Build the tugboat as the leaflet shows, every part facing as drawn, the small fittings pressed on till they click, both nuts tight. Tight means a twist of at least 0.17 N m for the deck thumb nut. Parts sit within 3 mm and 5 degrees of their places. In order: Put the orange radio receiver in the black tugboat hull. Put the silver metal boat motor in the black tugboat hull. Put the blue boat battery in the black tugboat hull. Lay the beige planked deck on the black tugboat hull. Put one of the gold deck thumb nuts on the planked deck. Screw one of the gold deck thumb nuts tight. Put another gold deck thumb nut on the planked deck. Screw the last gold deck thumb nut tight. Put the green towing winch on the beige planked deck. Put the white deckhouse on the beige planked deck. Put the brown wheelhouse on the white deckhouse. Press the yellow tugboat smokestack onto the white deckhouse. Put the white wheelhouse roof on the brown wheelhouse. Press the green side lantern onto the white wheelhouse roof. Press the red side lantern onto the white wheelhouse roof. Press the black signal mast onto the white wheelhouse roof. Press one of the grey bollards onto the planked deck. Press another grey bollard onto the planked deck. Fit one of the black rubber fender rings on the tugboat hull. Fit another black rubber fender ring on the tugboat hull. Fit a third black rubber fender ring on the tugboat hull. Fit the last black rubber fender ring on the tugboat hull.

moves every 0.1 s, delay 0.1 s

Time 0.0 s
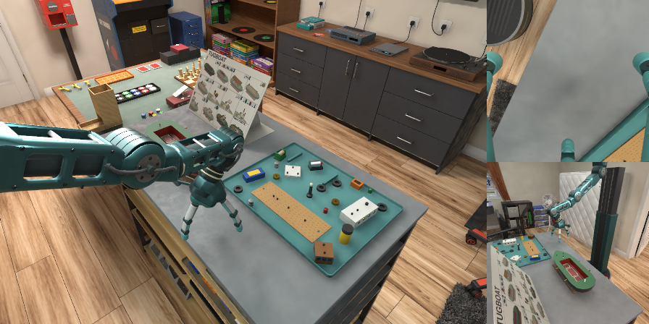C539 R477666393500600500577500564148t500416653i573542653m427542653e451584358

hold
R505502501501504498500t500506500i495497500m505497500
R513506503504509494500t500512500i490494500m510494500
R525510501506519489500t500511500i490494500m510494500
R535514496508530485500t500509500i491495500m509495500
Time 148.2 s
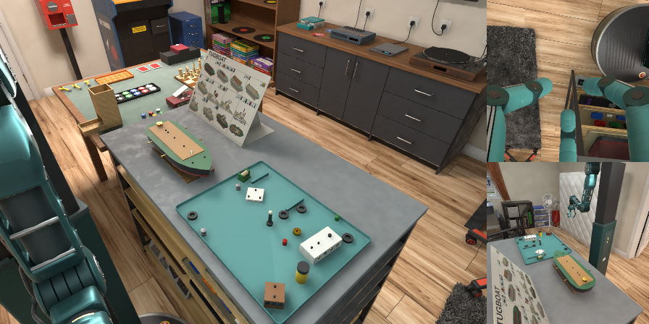C539 R476659251500600500464500593040t500471652i524514652m476514653e431615319

B500500574
B500500578
B500500581
B500500584
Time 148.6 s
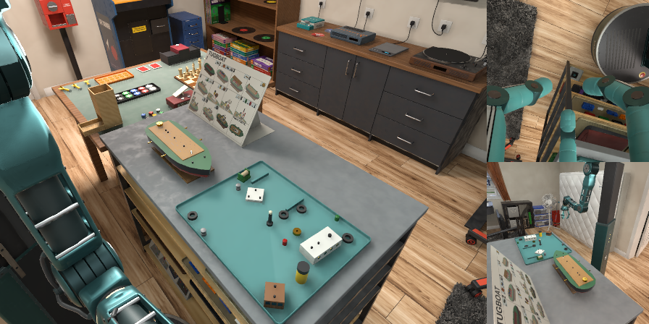C539 R494659269500600500445500583040t500471652i524514652m476514653e436615326

B500500586
B500500588
B500500588
B500500589
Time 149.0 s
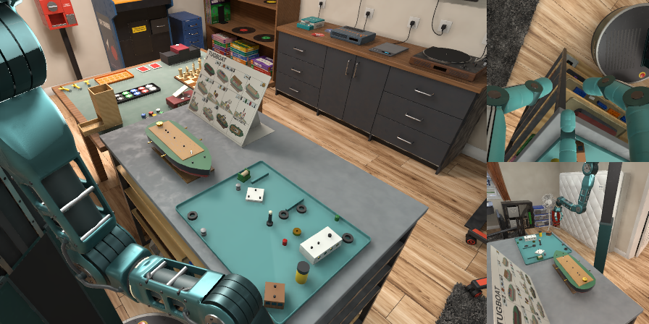C539 R508659290499600500428500570040t500471652i524514652m476514653e439615332

B500500588
B500500588
B500500587
B500500585
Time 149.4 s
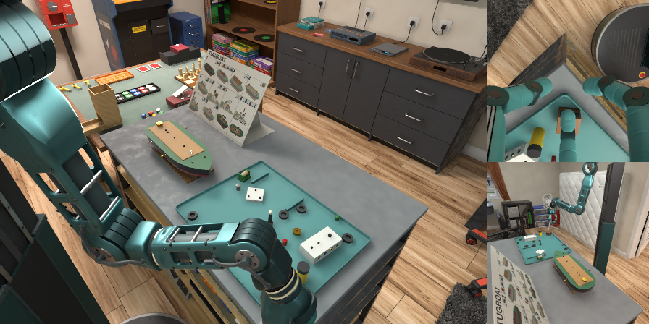C539 R518659319499600500413500549040t500471652i524514652m476514653e440615342

B500500581
B500500578
B500500575
B500500571
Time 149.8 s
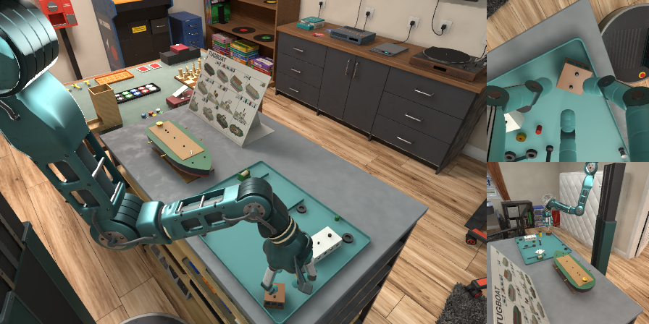C539 R521659346500600500404500527040t500471652i524514652m476514653e440615350

B500500566
B500500560
B500500555
B500500549
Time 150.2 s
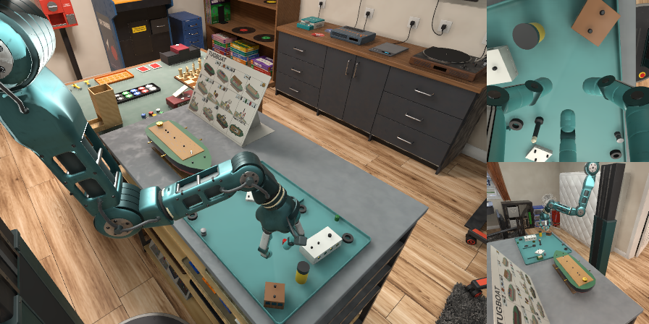C539 R518659369500600500400500508040t500471652i524514652m476514653e438615357

B500500543
R500500499 B500500537
B500500530
B500500523
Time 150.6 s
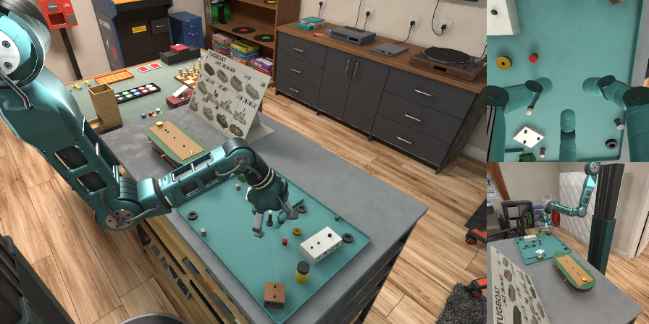C539 R514659384500600500400500495040t500471652i524514652m476514653e436615361

B500500516
R501500499 B500500509
hold
hold
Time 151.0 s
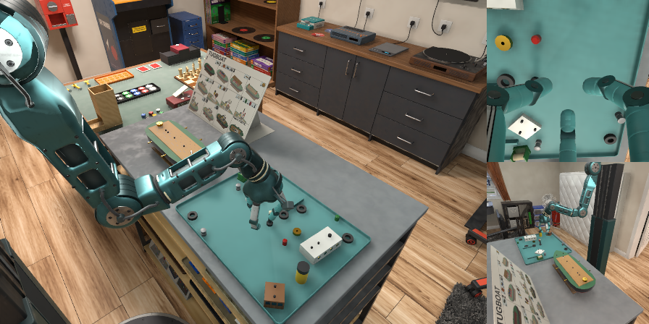C539 R512659389500600500401500490040t500471652i524514652m476514653e435615363

hold
R500492500
R502485501t500502500i498499500m503498500
R513489503t500502499i497498499m504498498
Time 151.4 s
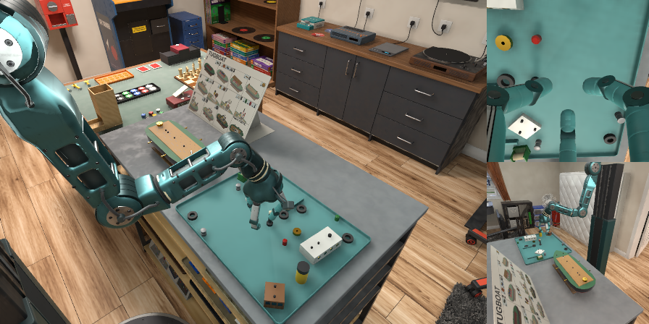C539 R512658389500600500401500490040t500471652i524514652m476514653e435615363

R527500506500501500500t500509497i488493495m512493495
R542517510t500501500i499500500m501499500
R550531512500502500500t500506498i492496497m508495497
R549536512t500498502i504503503m495503503
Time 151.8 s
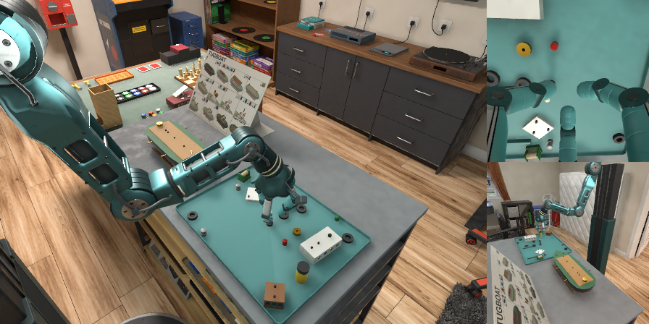C539 R522658391500600500400500490024t500477651i517510650m483510650e444612366

R543534511t500502500i497498499m503498499
R527529507t500497502i505503502m494503502
R511523503
R501513500
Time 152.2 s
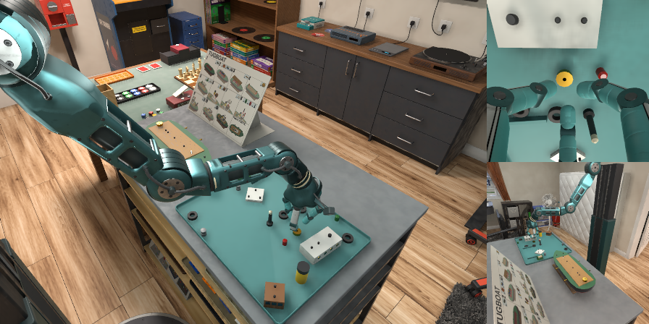C539 R539672395498600499400498492025t500477652i518510651m483510651e461604372

R499504500i502501501
hold
hold
R500507500500501499500
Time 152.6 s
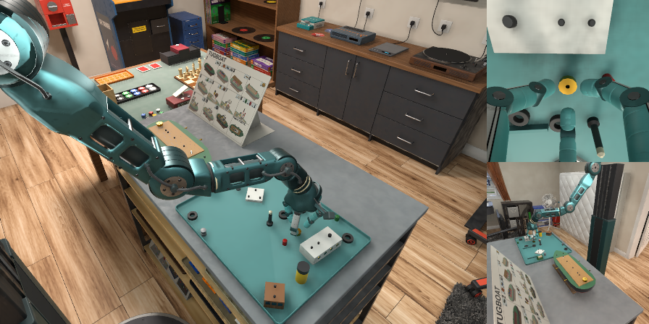C539 R539675395500600500400500492033t500475653i522513652m479512652e461604372

R500513500
R500516500
R500514501
R500509500
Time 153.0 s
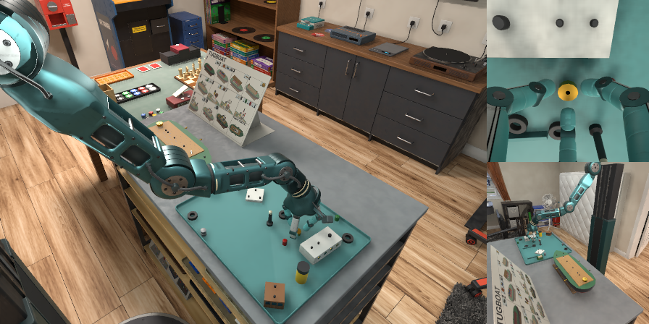C539 R539679395500600500400500493033t500475653i522513652m479512652e462604372

hold
hold
Rt500503500i498499500m502499500
Rt500505500i496498500m506496500
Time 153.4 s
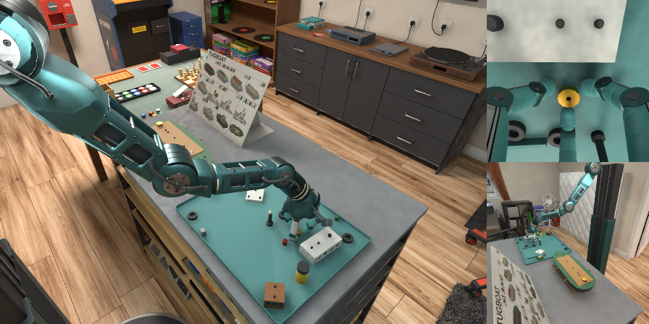C539 R540682395500600500400500493033t500475653i522513652m479512652e463603373

Rt500505500i496498500m508495500
Rt500505500i496498500m504498500
Rt500505500i496497500m504498500
Rt500502500i498499500m499500500
Rt500504498i494496497m507496497
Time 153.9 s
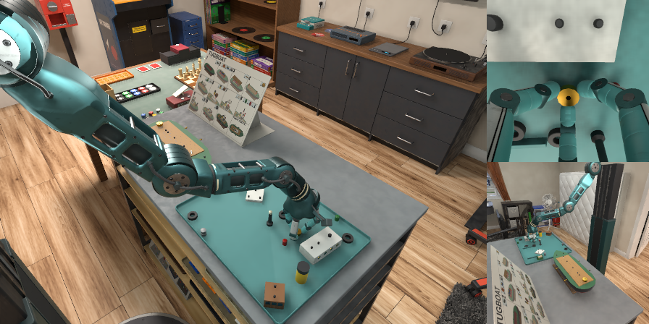C539 R540681395501600500400501493021t500481653i518510653m484509653e463603373

Rt500509495i488493493m513493493
Rt500513493i483491490m518490490
Rm516491491
Ri485492492
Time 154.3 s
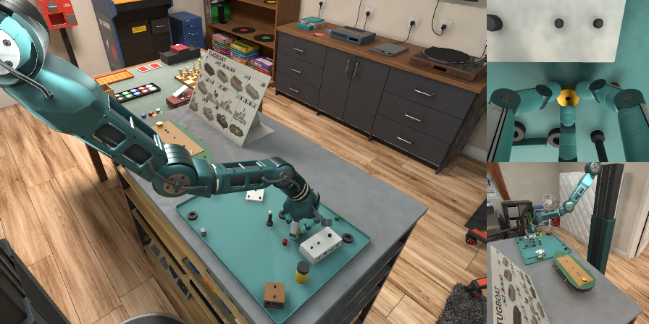C539 R539682395500600500400500493018t500482652i516509652m486508652e463603373

hold
hold
R500492500
R500481500
R500465501500495500500
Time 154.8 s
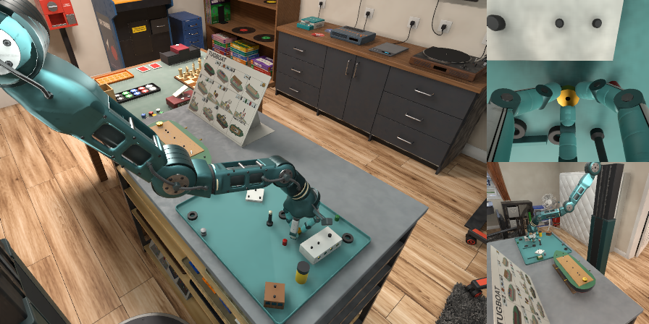C539 R540679395501600500400501493018t500482652i516509652m486508652e462603372

R496453503500490500500
R483454515501487500500
R468465528501486501500
R456478538501486501500
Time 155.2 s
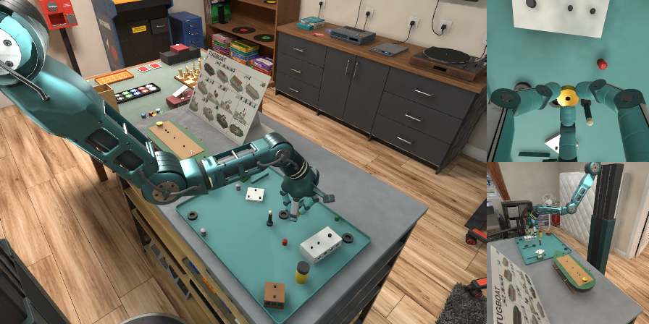C539 R533661401501600501403501476018t500482652i516509652m486508652e455608371

R451487543500486501500
R449492544499485501500
R450493544499484500500
R450493544499485500500
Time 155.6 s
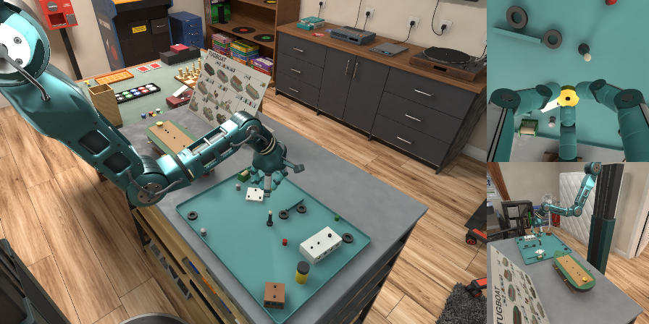C539 R515656417501600500409501459018t500482652i516509652m486508652e446611373

R451493544500485501500
R450493544500486501500t500510495i488494494m513492492
R450492544500486501500t500511495i486493493m515491492
R450492544500486501500t500510495i488494494m513492492
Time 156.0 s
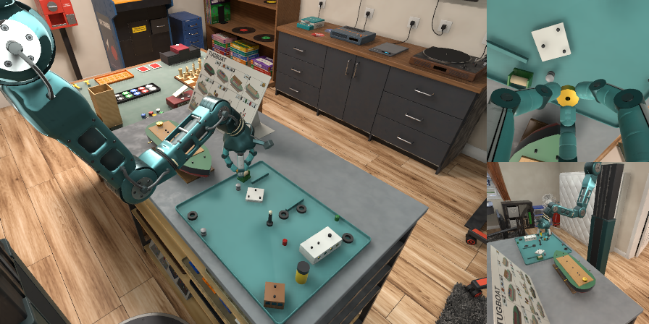C539 R495653435501600500419501441019t500482652i516509652m486508652e438612377

R451492544501486501500t500509496i489495495m511493494
R451492544501486500500t500510495i488494494m513492493
R451492543501486500500t500512495i486493493m514491492
R451492543500486501500t500513494i485492492m515491491
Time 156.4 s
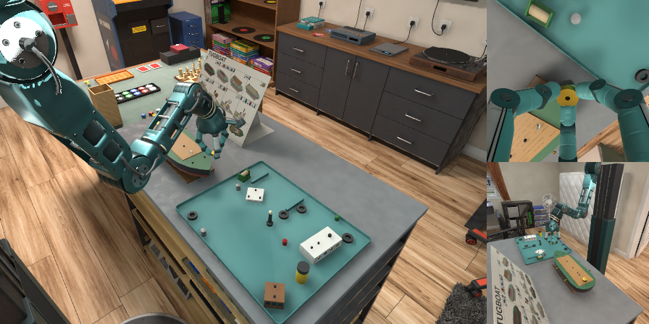C539 R475650454502600500433501426019t500482652i516509652m486508652e434611383

R452495542500486501500i486493492m515491491
R460508535500486501500i486493492m515490491
R472522524501487501500
R486526512501490501500
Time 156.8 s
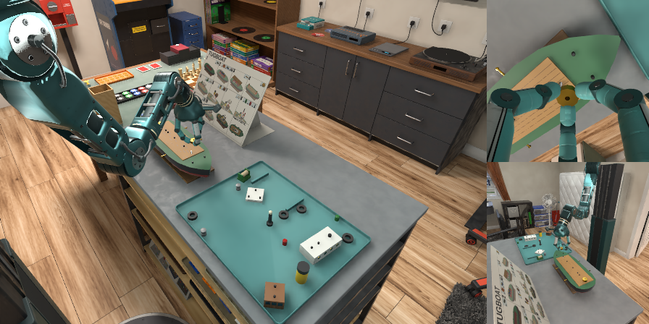C539 R456651470501600499450500414018t500482652i516509651m486508652e430608393

R496521504501494500500
R500512499
R501504499t500511495i489494495m512492493
Rt500509496i491496496m510493495
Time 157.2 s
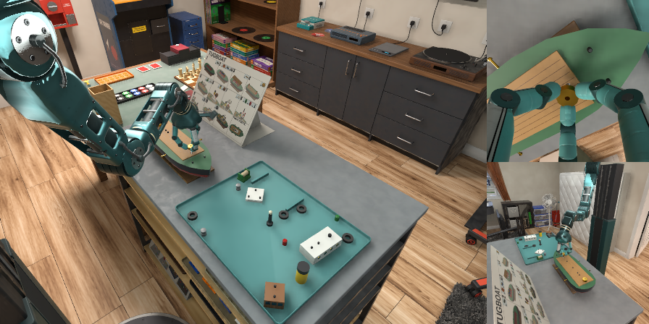C539 R454659472501600500456501410018t500482652i516509651m486508652e429608393

Rm510493495
R500501499m510493495
R500504499m510492494
R499507499m510492494
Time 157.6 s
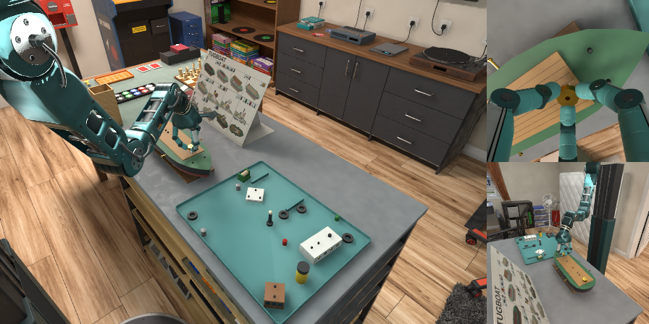C539 R454659472501600501456501410019t500482652i516509652m486508652e429608393

R499509499m510492494
R499508499m510492494
R500505500m510492494
R500502500m510492494
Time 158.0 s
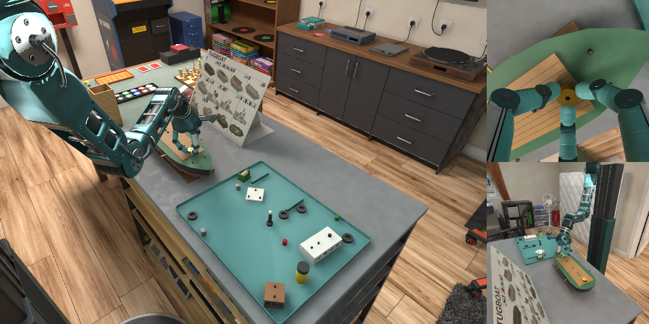C539 R454662472501600500456501410019t500482652i516509652m486508652e429608392

Rm510492495
Rm510492495
R500500500500501501500m510492495
R501500500500502501500m510492494
R501500501500506501500m510492494
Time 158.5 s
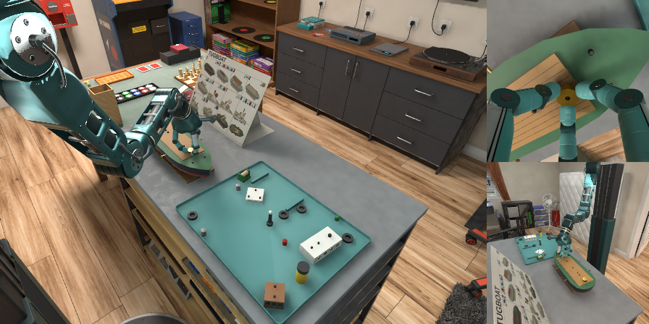C539 R454662472500600501455501411019t500482652i516509652m486508652e429608392

R501500501499523500500m510492494
R501500500499542500500i490495496m511491494
R501501500500551500500t500511495i488494495m512490493
R501501500500553500500t500512494i487493493m514489491
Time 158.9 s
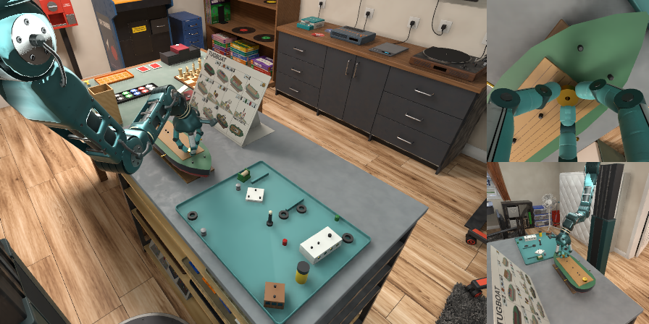C539 R454662472499600500424500436019t500482652i516509652m486508652e427606397

R501500500499553500500t500513494i486493493m515489491
R501500500499554500500m515489491
R501500500499553500500m515489490
R501500500499553500500m515489490
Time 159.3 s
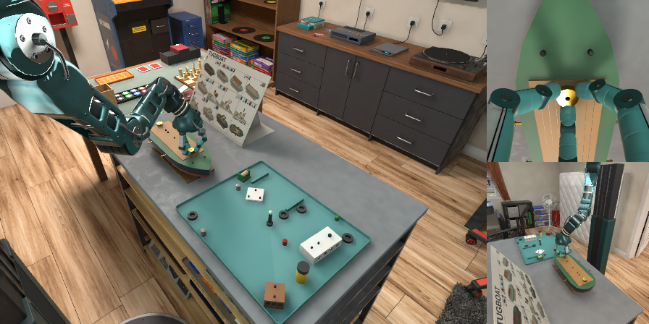C539 R454662472499600501400499497018t500482652i516509652m486508652e427601406

R501500500499553500500m515489491
R500500500499550500500t500510496i490494495m511491494
R500501499500530500500t500503498i496498498m504497498
R500501499500506500500t500499500i501500500m499500500
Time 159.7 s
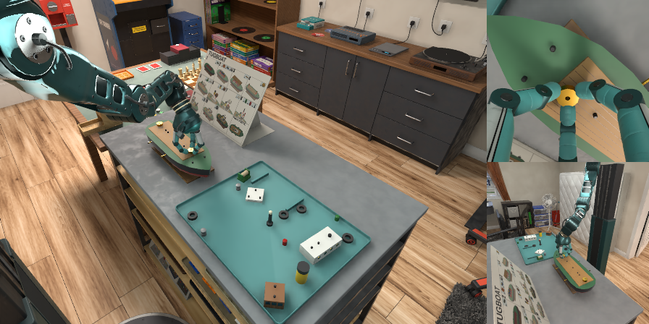C539 R454662472500600500429500570019t500482652i516509652m486508652e431584423

R500501500500479500500t500499500m499501500
R500502500500460500500t500498500i501501500m498501500
R500501499500449500500
R500500500500446500500
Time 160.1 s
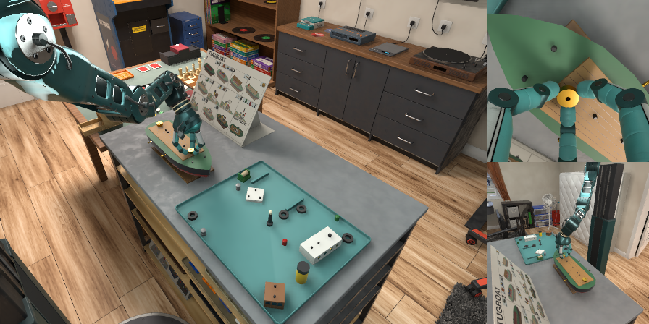C539 R454663472500600500409500542023t500479652i518510652m484509652e428594413

R500500500501446500500
R500500499501446500500
R500500499501446499500
R500500500501447500500
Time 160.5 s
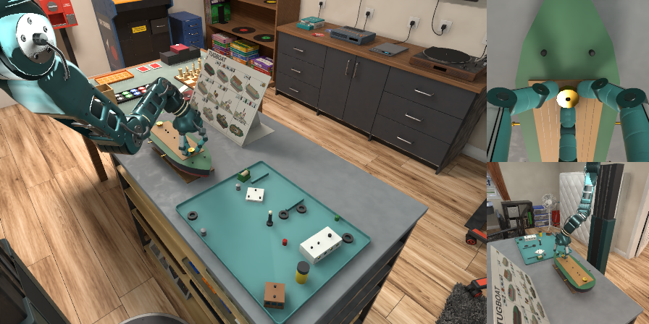C539 R454663472499600499406499466024t500479652i518511652m483510652e427605400

R500500500501447500500
R501500500501449500500t500501500i499499500m501499500
R501500500501467500500t500504500i497498500m504498500
R501500500501491500500i501500500
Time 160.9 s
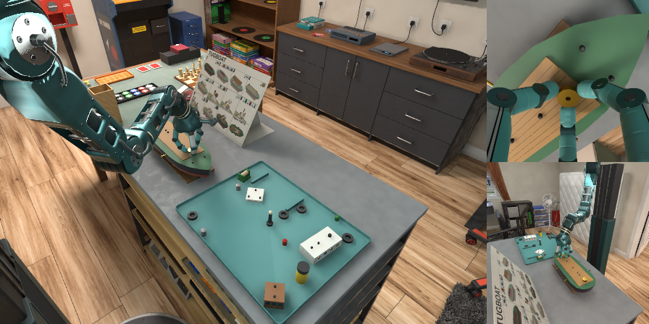C539 R454663472500600499446499416024t500479652i518511652m483510652e429608393

R500501500500519500500t500504500m499500500
R500501499500540500500t500502499i495497498m505497497
R500501499500551500500t500507496i489494495m511494494
R500500500500554500500t500511494i484491492m516491491
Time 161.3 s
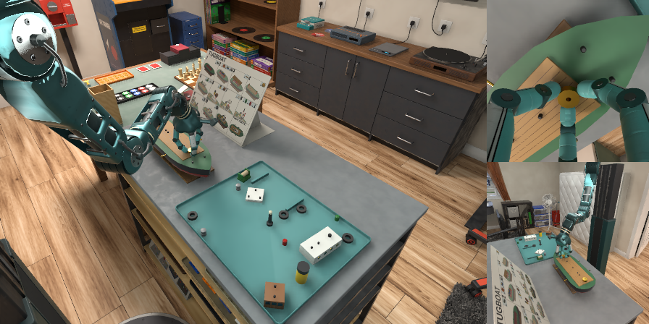C539 R454663472499600500426500433021t500481652i517510652m485509652e427606396

R500499501499554500500t500512494m516491491
R501499501499554500500
R501499501500554500500
R501499500500553500500
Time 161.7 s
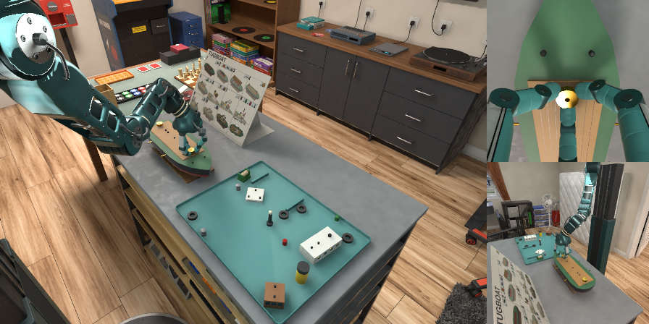C539 R454663472499600500400499494018t500482652i516509651m486508652e427601406

R501499500499551500500
R501499500499549500500t500511495i488493494m513492493
R501499500499534500500t500505498i494497497m506496497
R500499500500513500500t500499500i500500501m499500500
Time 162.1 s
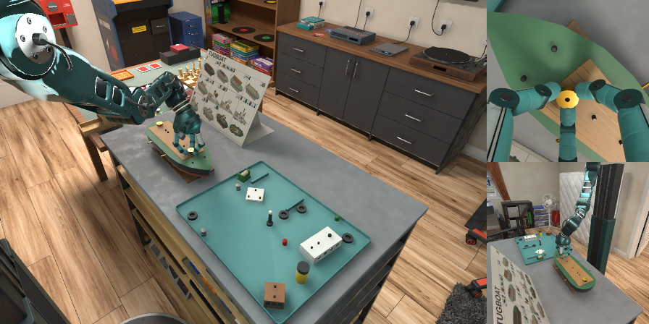C539 R454663472500600500422499563018t500482652i516509651m486508652e430587420

R500499500500487500500i501500500
R500499500501465500500t500498500i501501500m499501500
R500500499501451500500
R500501499500447500500i500500499
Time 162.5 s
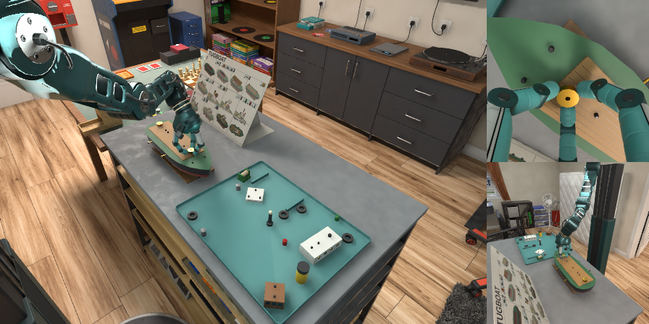C539 R454663472500600500416500555023t500479652i518510652m484509652e429589418

R500501499500446500500
R500501500500446500500t500501500i499500500
R500500499501446500500
R500500499501447500500
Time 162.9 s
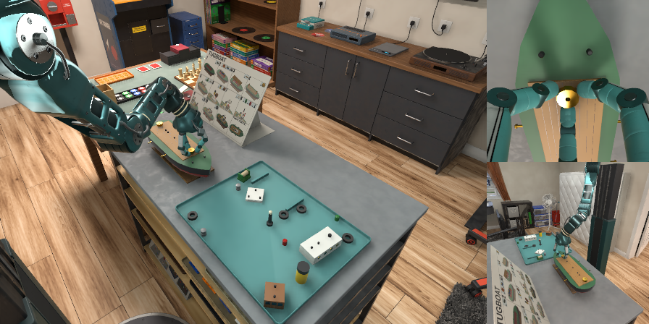C539 R454663472499600499402499481024t500479652i518510652m484510652e427602404

R500500499501447500500
R501500500501447500500
R501500501501460500500
R500500501501481500500
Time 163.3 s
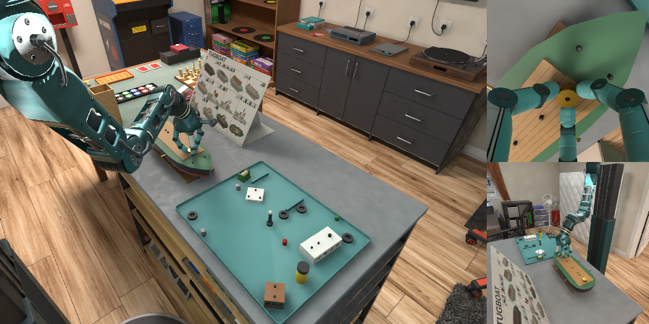C539 R454662472500600500449500414023t500480652i517510652m483510652e429608393

R500500500501495500500
hold
Ri501501500m499500500
R500501499500501501500t500504500
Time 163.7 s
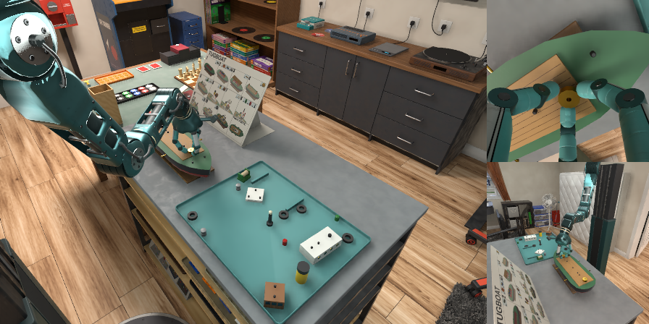C539 R454662472500600501457501410023t500480652i517510652m483510652e429608392

R500501499499503501500
R500501499499516500500t500502500
R499501499499536500500t500503498i494497498m506497498
R499501499499549500500t500508495i488493494m512493494
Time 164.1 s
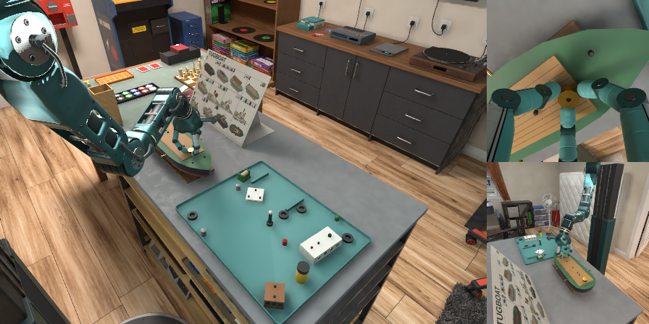C539 R454663472499600500449500414023t500482653i518511652m482510652e429608393

R499500500500554500500t500512494i484491492m516491492
R500499500500554499500i487492493
R500499500499554499500
R500499500499554500500i488493494
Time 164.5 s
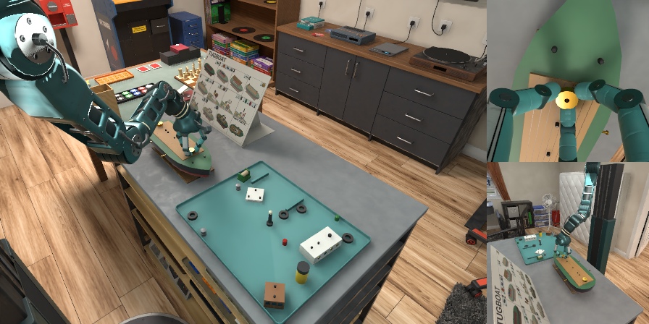C539 R454663472499600500405499470018t500482652i515509651m485509651e427604401

R500499500500554500500
R500499500500552500500
R501499500499548500500
R501499500499540500500t500508497i492495496m509494496
